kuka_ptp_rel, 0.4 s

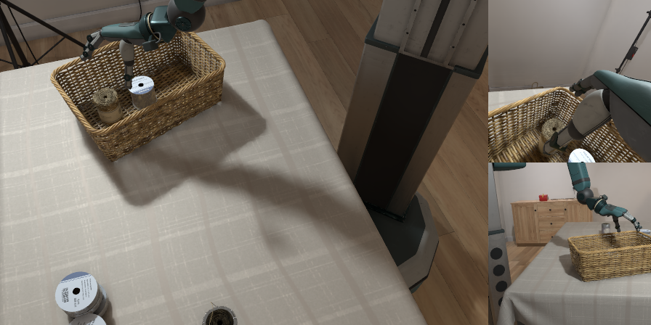R joints 68 84 81 -43 31, 332 -601 921, 44 -26 -86, -6 -96 26, 96, tips 15 -12 123, 22 105 124, 4 106 125. Torso joints 912. Camera 878 31 1648, -52 -27 -81, -47 88 0

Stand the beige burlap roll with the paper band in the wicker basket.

PTP_REL {A1 0.13, A2 -11.37, A3 16.64, A4 -5.31, A5 0.27}
